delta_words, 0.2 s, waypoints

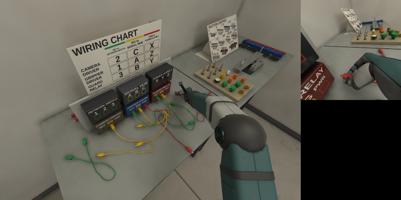R 178 649 629, -56 67 49, 76 18 62, 3, tips 15 34 124, 16 57 125, 7 45 63. Base. Head 53 49. Camera 698, 0 75 66, 100 0 0

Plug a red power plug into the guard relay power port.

R left 18 up 1 near 16 tipnear 2 cw 2 tipleft 3 close 3t505535482i508466480m500500500 B500500500
